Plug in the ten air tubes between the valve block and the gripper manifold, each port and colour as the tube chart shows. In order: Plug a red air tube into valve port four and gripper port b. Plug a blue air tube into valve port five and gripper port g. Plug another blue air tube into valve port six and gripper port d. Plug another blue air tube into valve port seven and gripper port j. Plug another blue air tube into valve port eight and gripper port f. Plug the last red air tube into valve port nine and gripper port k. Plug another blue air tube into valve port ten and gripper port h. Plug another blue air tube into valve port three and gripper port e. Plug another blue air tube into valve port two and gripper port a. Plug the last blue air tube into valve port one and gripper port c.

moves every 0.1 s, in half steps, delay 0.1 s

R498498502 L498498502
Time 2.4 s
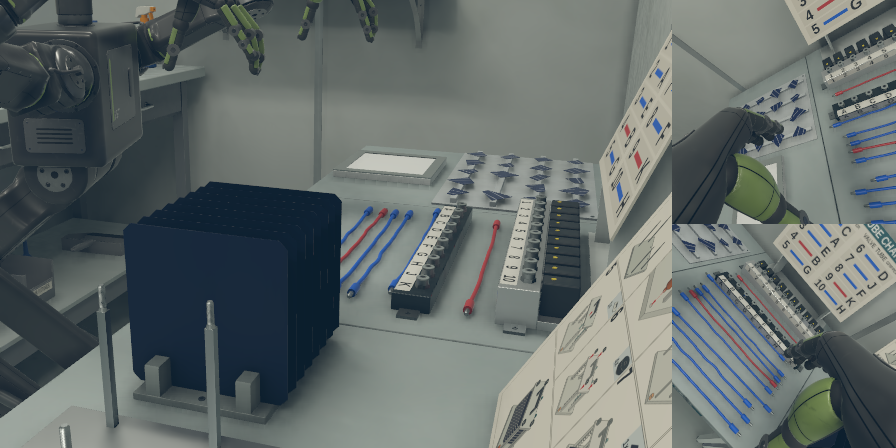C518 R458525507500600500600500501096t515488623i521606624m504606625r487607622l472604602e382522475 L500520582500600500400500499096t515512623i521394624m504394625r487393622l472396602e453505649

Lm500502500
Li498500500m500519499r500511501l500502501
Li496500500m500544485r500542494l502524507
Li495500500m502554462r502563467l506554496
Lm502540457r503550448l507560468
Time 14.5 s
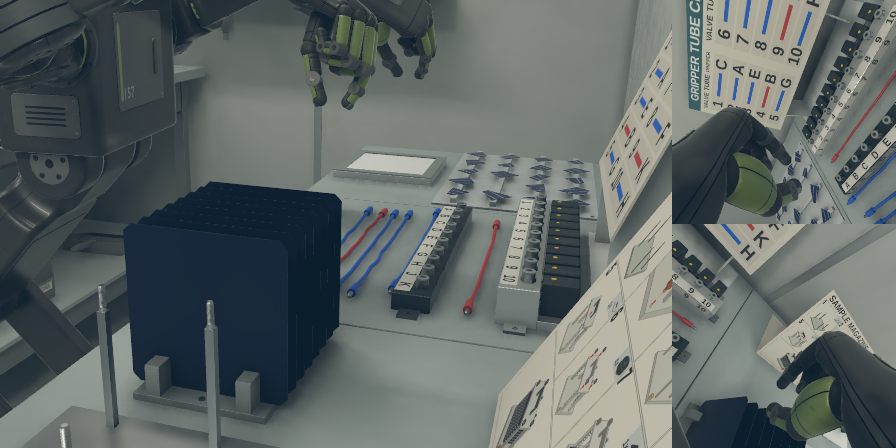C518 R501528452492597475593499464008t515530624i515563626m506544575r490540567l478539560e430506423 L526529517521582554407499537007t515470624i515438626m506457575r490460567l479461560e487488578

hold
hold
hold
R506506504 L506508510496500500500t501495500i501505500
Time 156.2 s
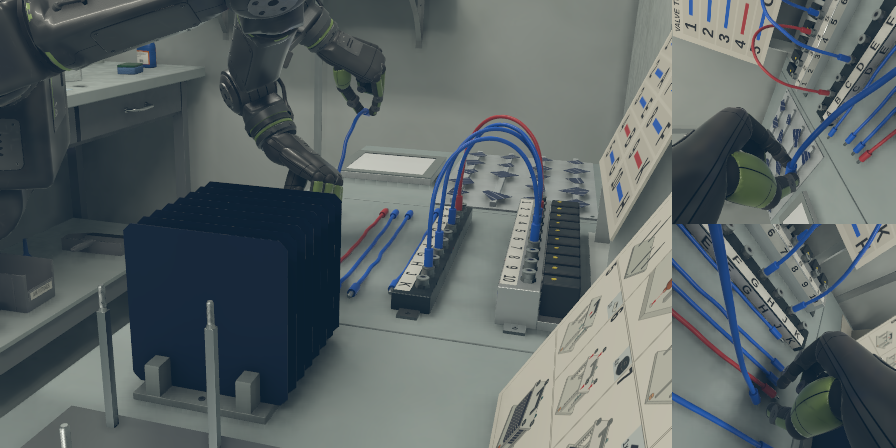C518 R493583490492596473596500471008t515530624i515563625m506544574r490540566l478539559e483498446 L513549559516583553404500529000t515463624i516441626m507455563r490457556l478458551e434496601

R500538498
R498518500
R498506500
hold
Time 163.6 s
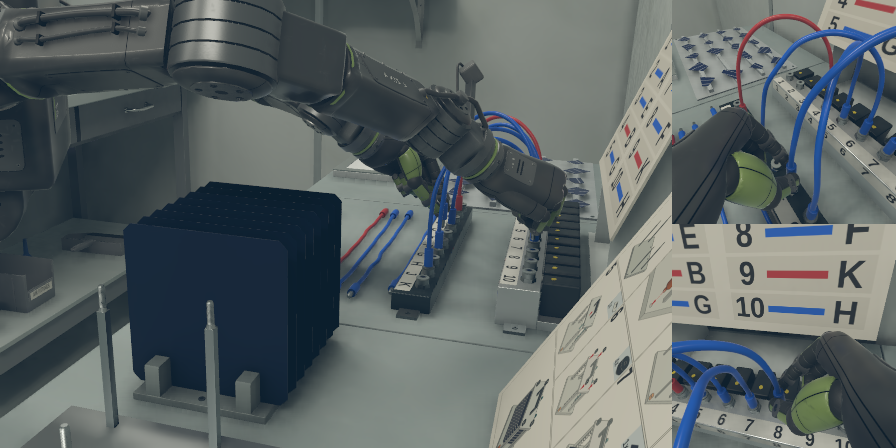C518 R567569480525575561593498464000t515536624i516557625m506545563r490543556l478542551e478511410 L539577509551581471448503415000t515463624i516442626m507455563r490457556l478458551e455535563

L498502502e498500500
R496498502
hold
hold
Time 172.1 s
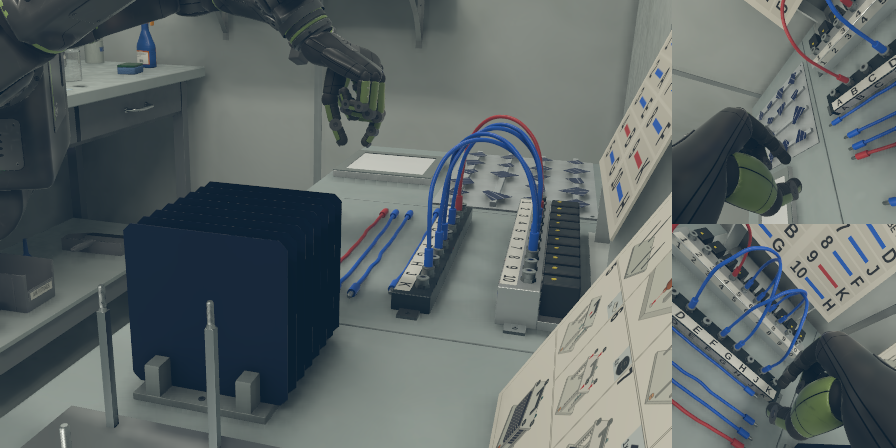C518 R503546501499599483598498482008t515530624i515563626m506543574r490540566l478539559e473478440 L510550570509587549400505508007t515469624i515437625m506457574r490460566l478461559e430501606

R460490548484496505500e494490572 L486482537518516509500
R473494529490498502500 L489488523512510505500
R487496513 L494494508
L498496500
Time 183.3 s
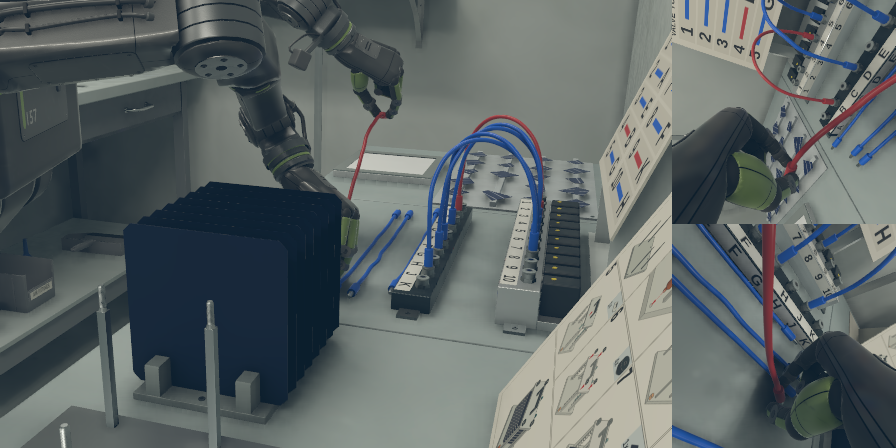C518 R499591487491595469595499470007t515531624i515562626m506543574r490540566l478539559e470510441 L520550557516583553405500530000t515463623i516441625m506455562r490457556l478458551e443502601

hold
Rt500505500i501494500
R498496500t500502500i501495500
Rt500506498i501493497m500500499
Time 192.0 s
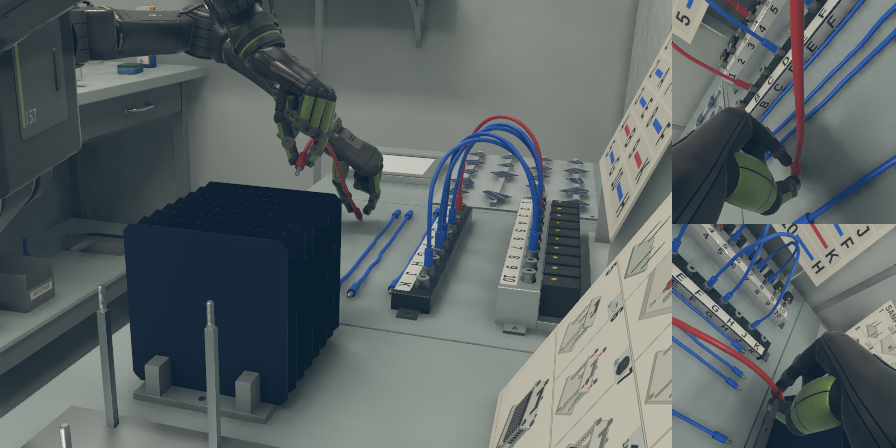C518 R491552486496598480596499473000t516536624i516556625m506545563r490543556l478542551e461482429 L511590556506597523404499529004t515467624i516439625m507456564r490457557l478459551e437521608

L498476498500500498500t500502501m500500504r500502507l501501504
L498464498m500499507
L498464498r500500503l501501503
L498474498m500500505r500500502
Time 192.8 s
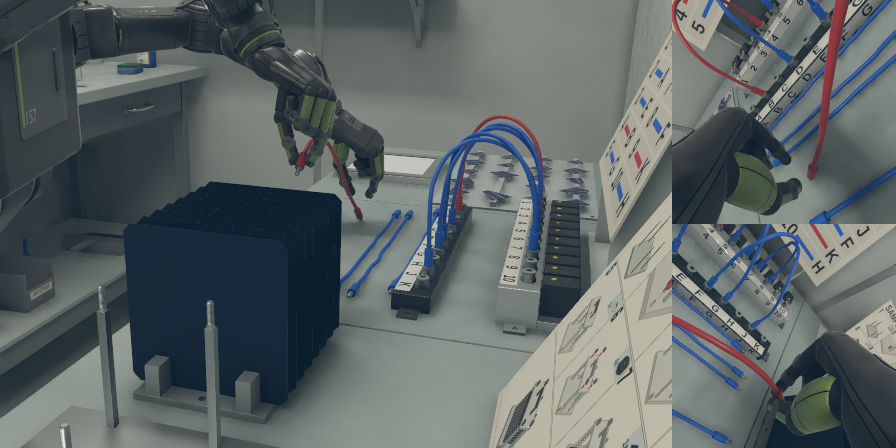C518 R491552486496598480596499473000t516536624i516556625m506545563r490543556l478542551e461482429 L511583556507597523404500529007t515469625i515437626m507457574r490460566l479461559e436519609

hold
hold
hold
hold
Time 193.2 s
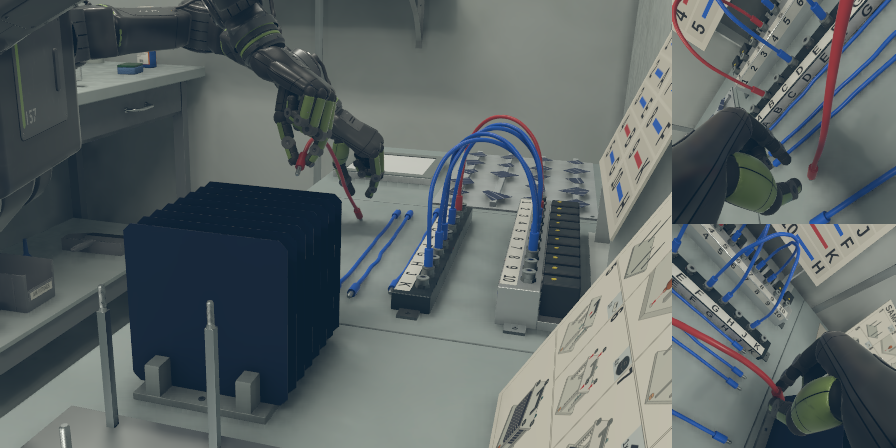C518 R491552486496598480596499473000t516536624i516556625m506545563r490543556l478542551e461482429 L511583556507597523404500529007t515469625i515437626m507457574r490460566l479461559e436519609

L498498498
hold
hold
L498510496492504500500
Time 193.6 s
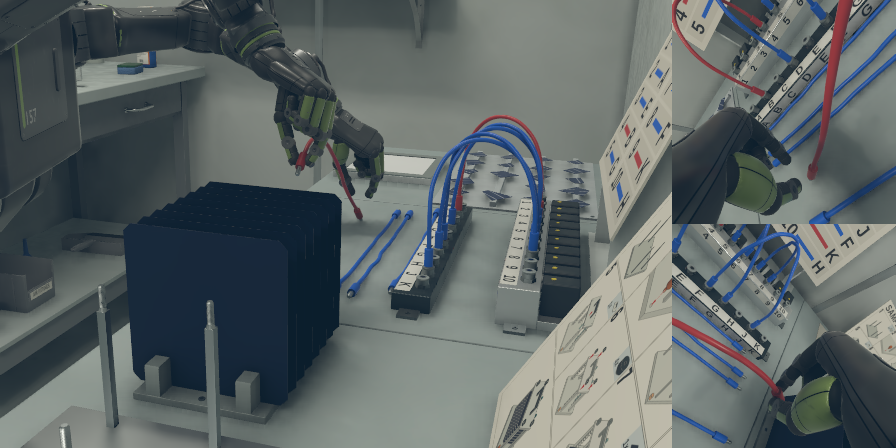C518 R491552486496598480596499473000t516536624i516556625m506545563r490543556l478542551e461482429 L511583556507597523404500529007t515469625i515437626m507457574r490460566l479461559e436519609

L496522494486506503500
L496528496486506505500
L496530494488504503500
L498524494492502500500
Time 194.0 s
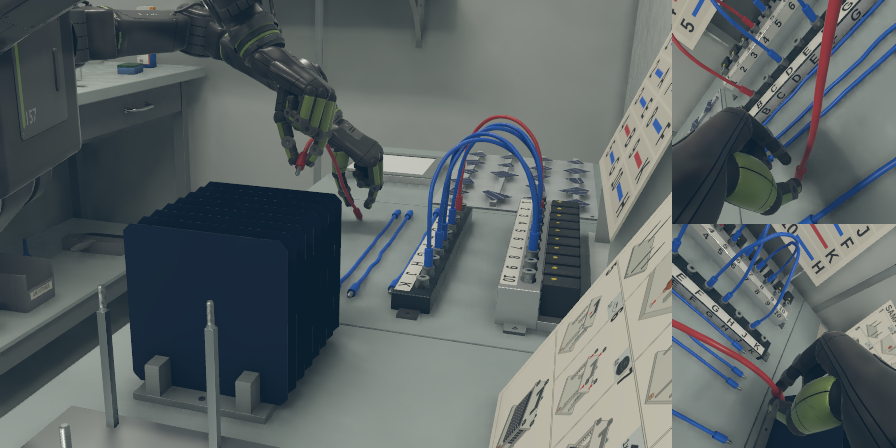C518 R491552486496598480596499473000t516536624i516556625m506545563r490543556l478542551e461482429 L511589554505599513405500533007t515469625i515437626m507457574r490460566l479461559e434522610

L498514496
L498504498
L498500498
hold
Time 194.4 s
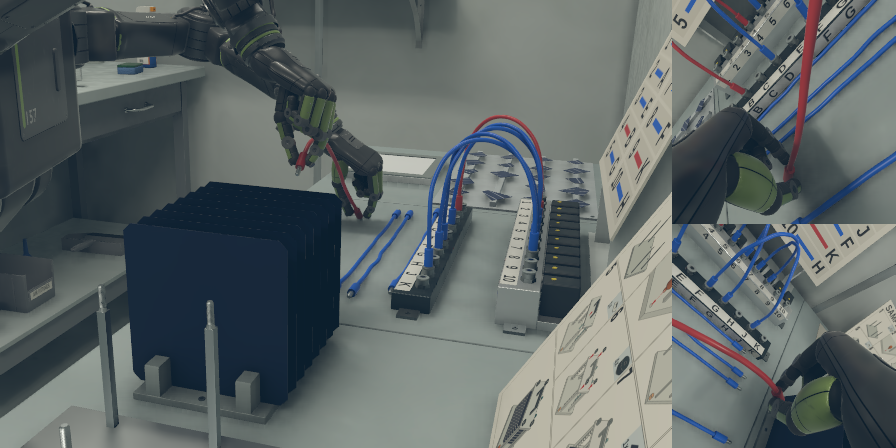C518 R491552486496598480596499473000t516536624i516556625m506545563r490543556l478542551e461482429 L511592554505599512406501533007t515469625i515437626m507457574r490460566l479461559e434523610

hold
hold
hold
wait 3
Lt500498500i500502500
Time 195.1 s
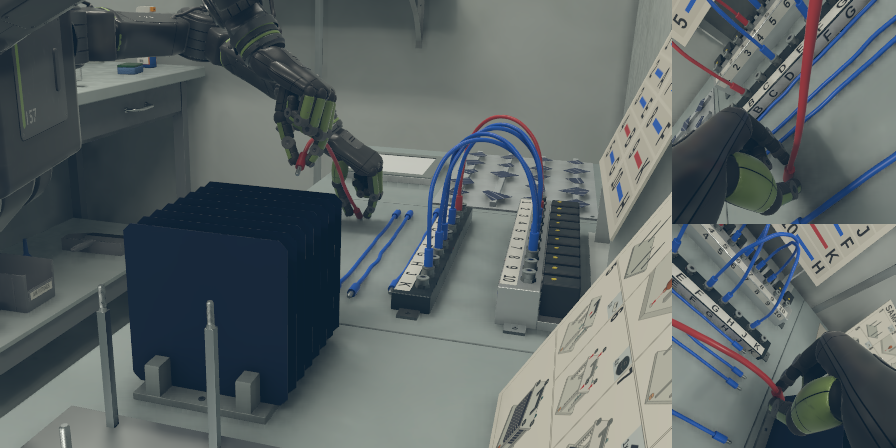C518 R491552486496598480596499473000t516536624i516556625m506545563r490543556l478542551e461482429 L511592554505599512406501533007t515469625i515437626m507457574r490460566l479461559e434523610

Lt500494500i501506500
L498498500i501506500
Lt500494500i501507500
Lt500498499i500503499
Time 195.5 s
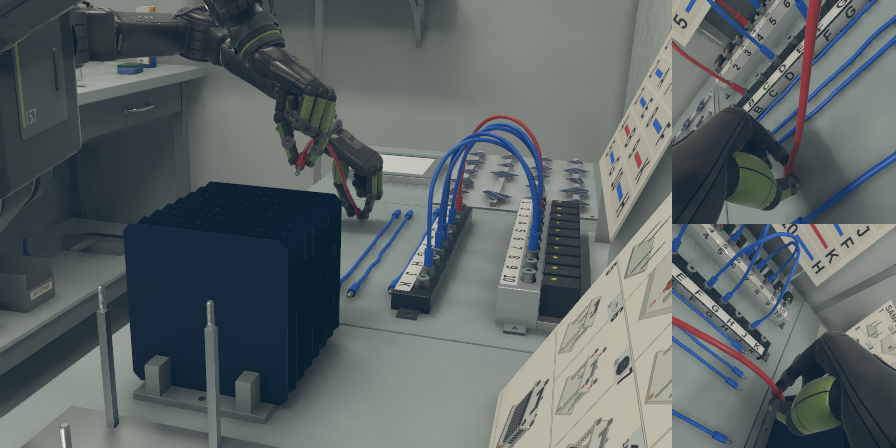C518 R491552486496598480596499473000t515536624i516556625m506545563r490543556l478542551e461482429 L511592554505599512406501533001t515465625i516442627m507457574r490460566l479461559e434523610

Lt501492497i501509496m500500499r500500499l500499499
Lt502485494i503515493m500500497r500500497l501500498
Lt502482493i503517493l501500497
Lm500500497r500500497l501499497
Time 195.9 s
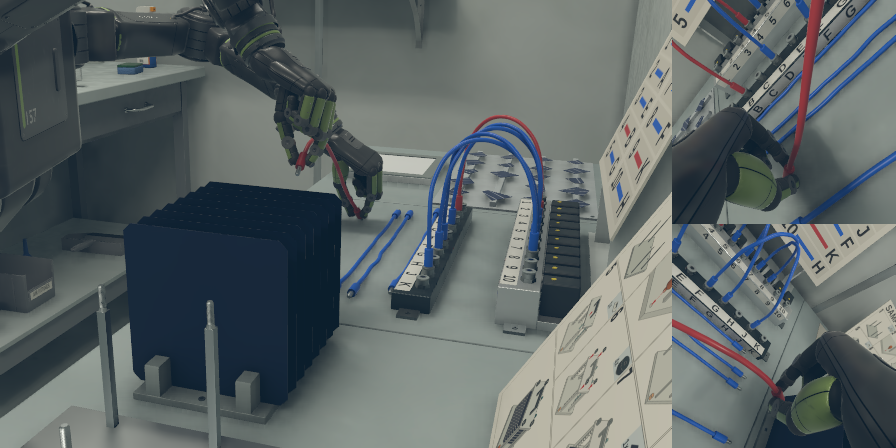C518 R491552486496598480596499473000t515536624i516556625m506545563r490543556l478542551e461482429 L511592554505599512406501533000t515464624i516443625m507457571r490460564l479461557e434523610

Lt502483494m500500497r500500497l501500497
Lm500500497r500500497l500500498
Lm500500497r500500497l500500498
hold
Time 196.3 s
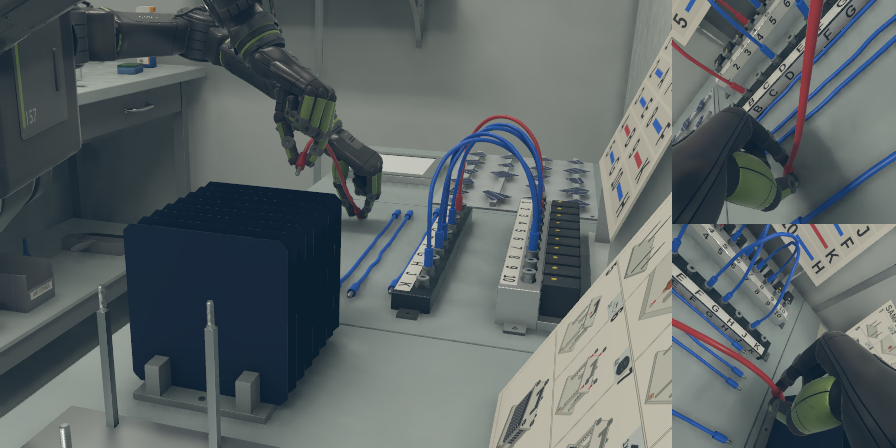C518 R491552486496598480596499473000t515536624i516556625m506545563r490543556l478542551e461482429 L511592554505599512406501533000t514464624i516443625m507456567r490460559l479460553e434523610

Lm500500497r500499497l500499498
hold
L498496498m500500497
R500498496504500500500 L498492498498500502500m500499498r499499499l500499499
R504498492508500498500 L498484498492498502500
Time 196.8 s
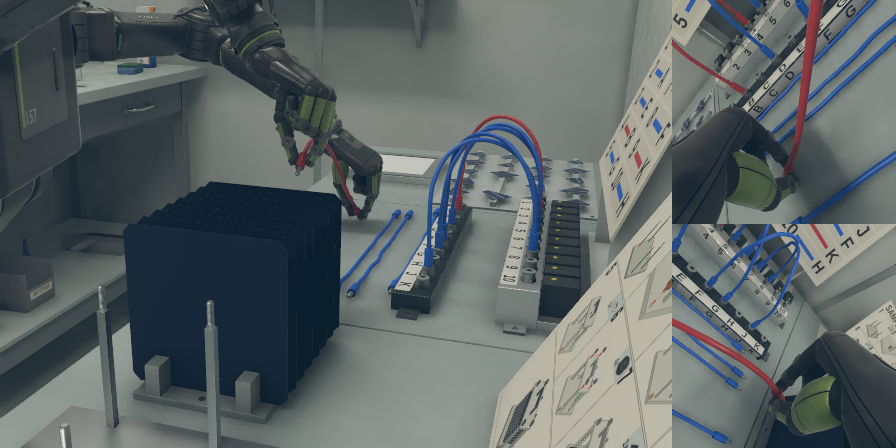C518 R491552485496598481596499473000t515536624i516556625m506545563r490543556l478542551e461482428 L511591554504599511405500533000t514464624i516443625m507456564r490459557l478459552e434522610

R509498484518500495500 L500470494484494503500
R515498475526500493500e493506440 L499456486476492503500t503483494m500499499r500499499l500499499
R520498469532500492500e490512426 L500446466472490505500
R524498469534500490500e488520420 L501444446468490506500
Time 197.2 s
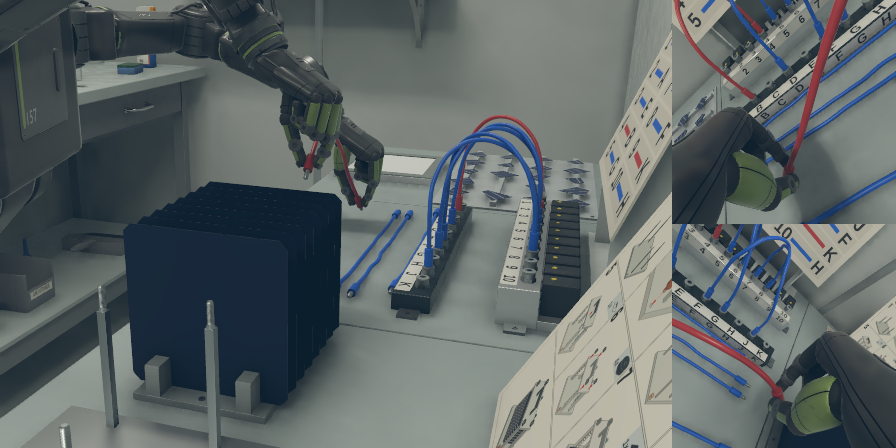C518 R495552482500600498596499473000t515536624i516556625m506545563r490543556l478542551e460484416 L511583550501600495404503527000t515464624i516443625m507454563r490458556l478458551e432521611

R524500469536502490500e486528419 L503446432468490506500e517486489
R524500469536502490500e482532419 L502446428468488508500
R522500469536500490500 L504446426468488508500
R522500469536500490500 L502446424466488506500
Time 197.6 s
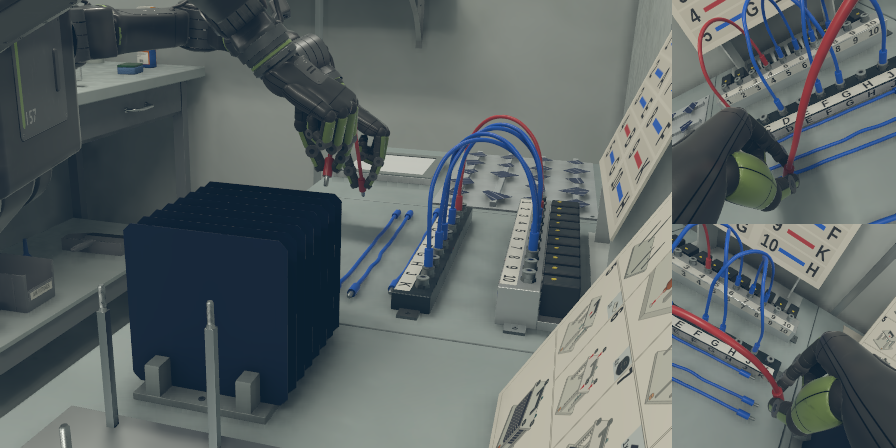C518 R501552476507597524596500472000t515536624i516556625m506545563r490543556l478542551e456490398 L512572534498596471402503518000t515464624i516443625m507454563r490458556l478458551e436518609

R522500469535500488500 L502446426466488506500
R522500469533500488500 L502446426468490506500
R523502471534502490500 L502448428468490506500
R523502473534502490500 L501452430470490505500
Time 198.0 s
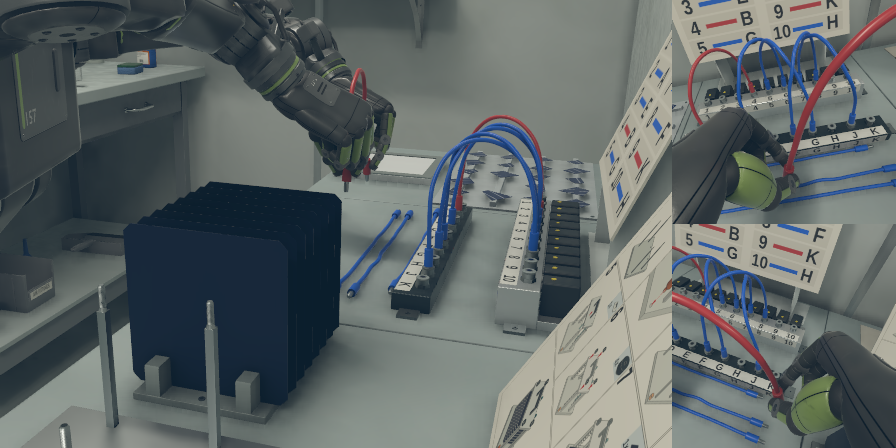C518 R506552471514587548596500472000t515536624i516556625m506545563r490543556l478542551e450501383 L513560517497586449400502509000t515464624i516443625m507454563r490458556l478458551e441518605

R517500477528500493500 L499460442474492505500e523496479
R511500483518500495500e481520475 L500472460482494503500
R505498490510500496500e489506489 L499484480490496500500
Re496502496 L498492492
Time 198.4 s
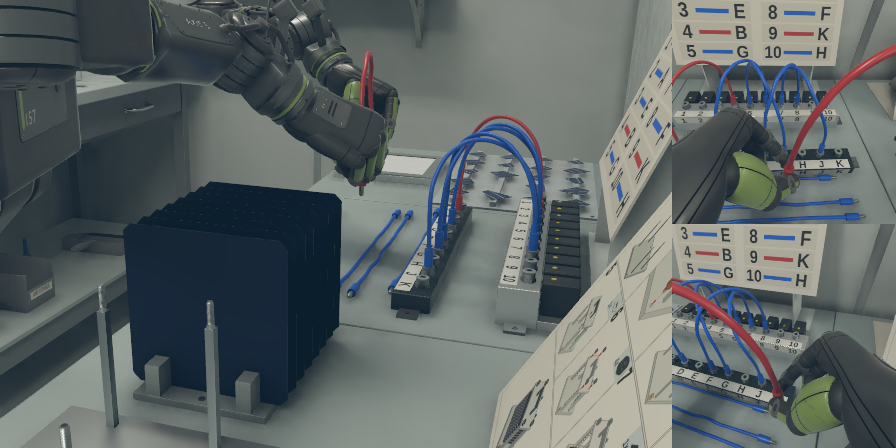C518 R510552467518578560596500472000t515536624i516556625m506545563r490543556l478542551e445506377 L513554507498578437400500504000t515464624i516443625m507454563r490458556l478458551e445518602

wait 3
R498498500
hold
R498498502 L498498502
R498498504
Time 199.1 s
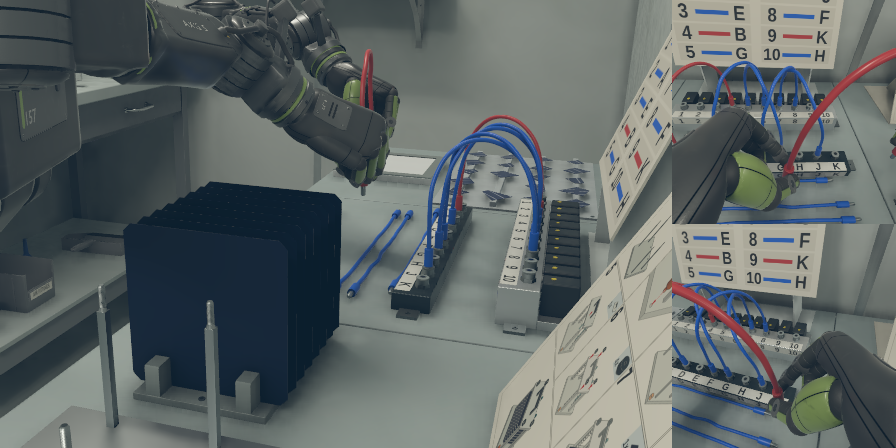C518 R510552468518578560596500472000t515536624i516556625m506545563r490543556l478542551e445506377 L513553507498578437400500504000t515464624i516443625m507454563r490458556l478458551e445518602

Rt503516494
hold
hold
hold
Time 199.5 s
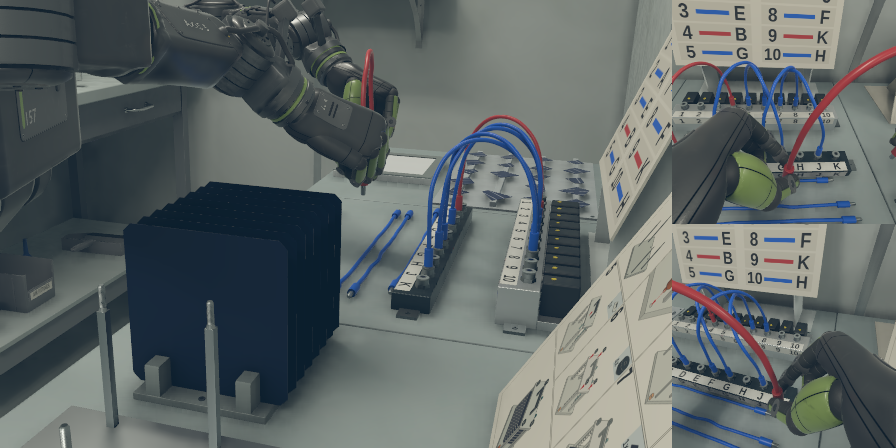C518 R510552468518578560596500472000t516536624i516557625m506545563r490543556l478542551e445506377 L513553508498578437400500504000t515464624i516443625m507454563r490458556l478458551e445518602

R510500496 L500502492500494500500
R524504491 L501506484500486500500
R541510486 L503514470500478500500
R555514481 L504518460500470500500
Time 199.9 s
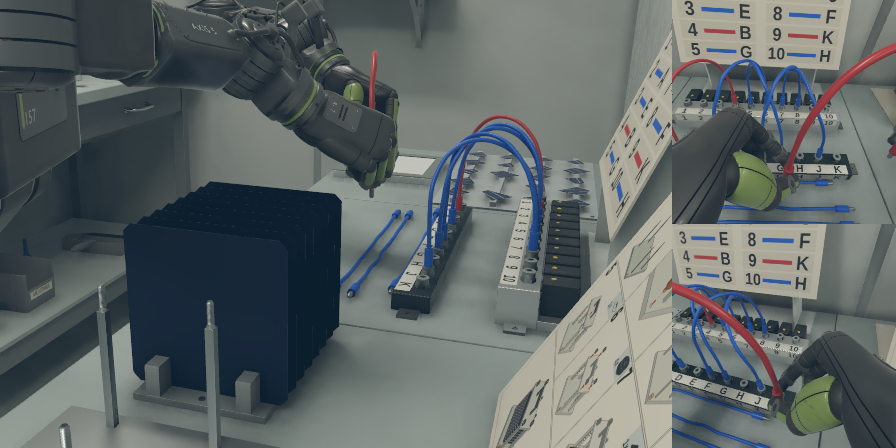C518 R515554466518578560596500472000t516536624i516557625m506545563r490543556l478542551e446507378 L514555504504578437400500494000t515464624i516443625m507454563r490458556l478458551e447519599

R563514479 L506520454498464498500
R567514479502502500500e519502519 L508520452498462498500
R567514481 L506520452498462498500
R567512485500500500500 L506520452498462498500
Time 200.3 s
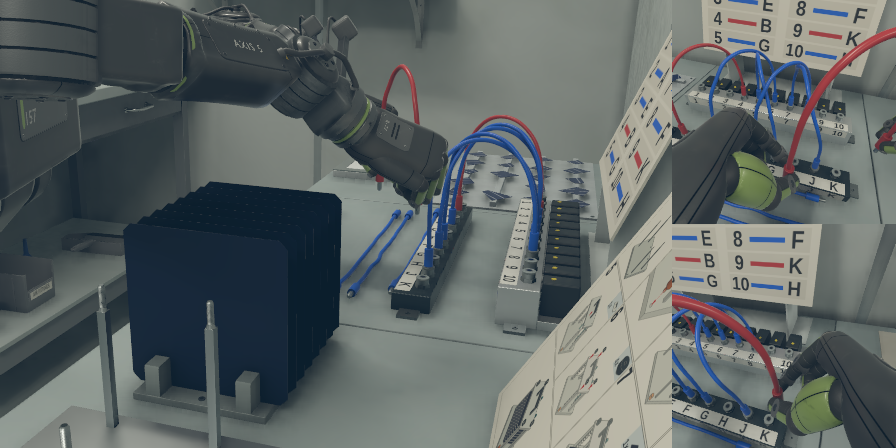C518 R530557462518577561596500471000t516536624i516557625m506545563r490543556l478542551e450508381 L517560494521577439405500468000t515464624i516443625m507454563r490458556l478458551e457524588

R566514495500500500500 L506520452498462498500e544516420
R566514505 L508520452498462500500
R567514515 L512522453498462500500
R567512523e541512558 L514522455498462500500
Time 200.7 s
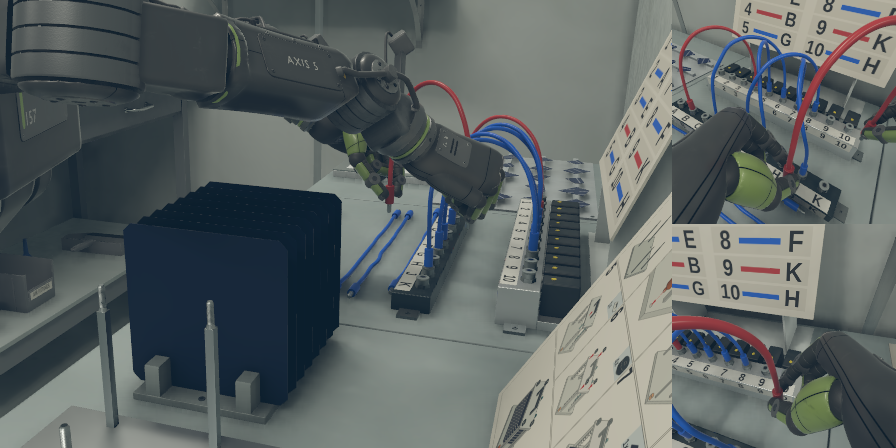C518 R545561462517577561596501472000t516536624i516557625m506545563r490543556l478542551e457510390 L520565483538576447418500442000t515464624i516443625m507454563r490458556l478458551e465528570

R565514527e541514564 L518520459500462498500
R563514527502502500500e537518566 L522522461500462498500
R555516523 L522524461498464500500
R541518518 L520524463498468500500
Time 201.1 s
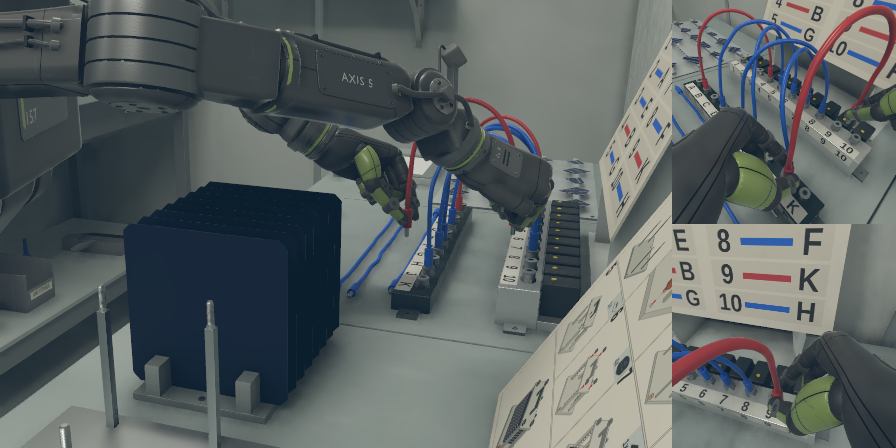C518 R560565468517577562596502472000t516536624i516557625m506545563r490543556l478542551e465514403 L525571475552575459438500422000t515464624i516443625m507454563r490458556l478458551e469532549

R525520513 L517524473500478498500
R513522511 L513528485500488498500
R504516510 L508524496500494500500
R500510508 L504516500
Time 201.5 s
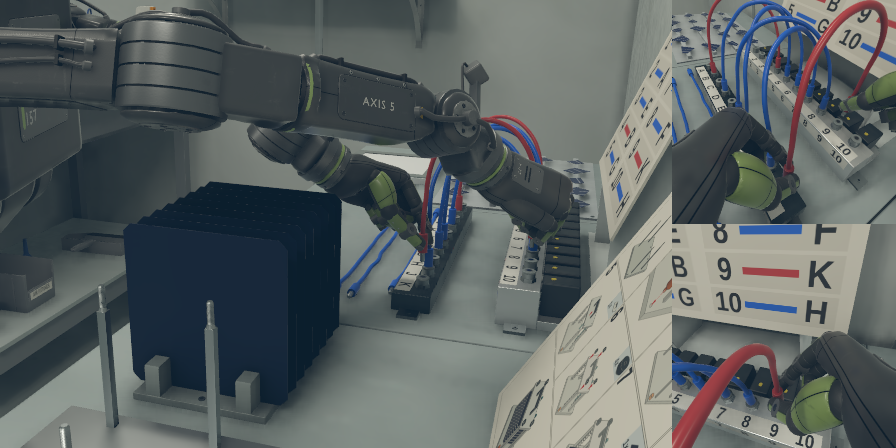C518 R564570470517577562596501471000t516536624i516557625m506545563r490543556l478542551e467518408 L529577471556575465448500415000t515464624i516443625m507454563r490458556l478458551e468536539

R500502504 L500506500
hold
R496498500 L498498502
hold
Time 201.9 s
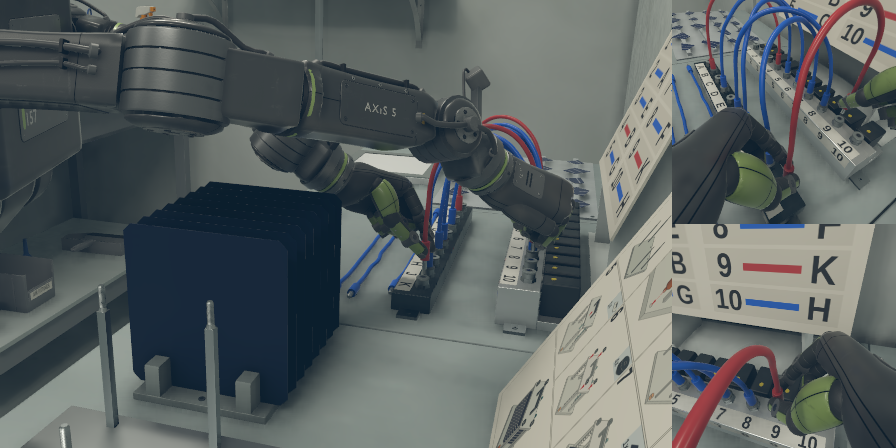C518 R564570470518577562596501471000t516536624i516557625m506545563r490543556l478542551e467519409 L529578470556575465448500415000t515464624i516443625m507454563r490458556l478458551e468537539

hold
hold
hold
R494496504
